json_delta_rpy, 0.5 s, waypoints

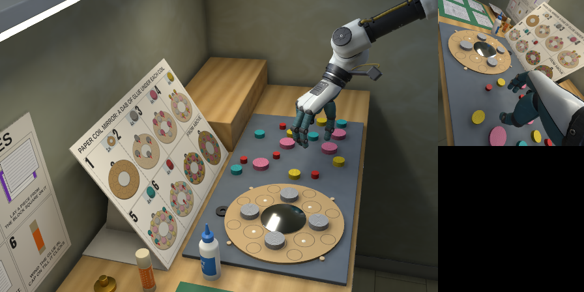R 348 -508 78, 3 13 -99, 85 51 9, 55, tips 15 12 125, 24 82 125, 6 82 125, -10 40 66, -21 39 60. Base. Camera 465 486 684, 10 -84 -53, -99 -8 -7

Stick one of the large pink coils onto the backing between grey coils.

{"arm": {"position": {"x": -41.6, "y": -49.5, "z": -41.3}, "rotation": {"roll": -6.1, "pitch": -1.3, "yaw": 7.4}, "thumb": {"thumb_x": 0.2, "thumb_y": -0.3, "thumb_z": 0.0}, "index": {"index_x": 0.0, "index_y": 0.2, "index_z": 0.0}, "middle": {"middle_x": 0.0, "middle_y": 0.4, "middle_z": 0.0}, "ring": {"ring_x": 0.0, "ring_y": 0.0, "ring_z": 0.1}, "little": {"little_x": -0.3, "little_y": 0.0, "little_z": -0.4}}, "base": {"forward": 0.0, "left": 0.1, "turn_left": 0.0}}
